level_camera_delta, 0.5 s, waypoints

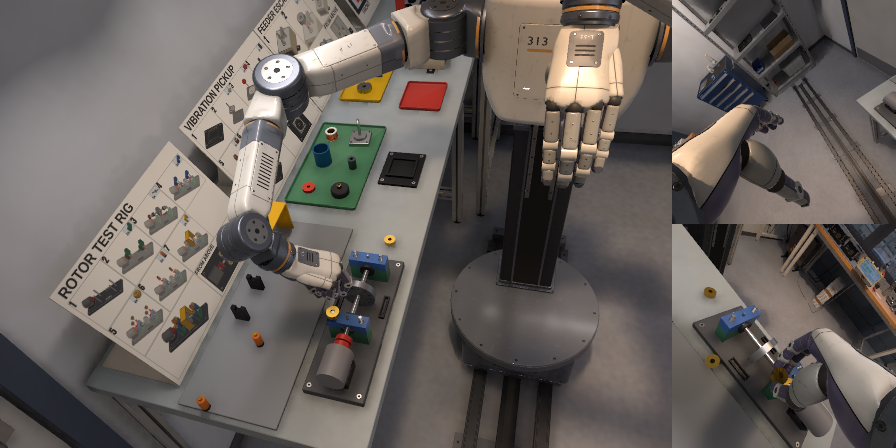R -150 831 606, 0 100 -1, 100 0 5, 17, tips 15 30 124, 24 62 126, 7 62 125, -10 42 57, -22 41 52. L 199 461 525, 0 100 0, 30 0 95, 96, tips 15 12 123, 21 -106 124, 4 -106 125, -13 -107 122, -28 -104 102. Base. Camera 948, -12 73 68, 99 16 0

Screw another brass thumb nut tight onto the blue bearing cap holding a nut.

R556491453500428500485t502517495i498491497m499491496r499501499l500501499 L501500500500500500500 B500500500
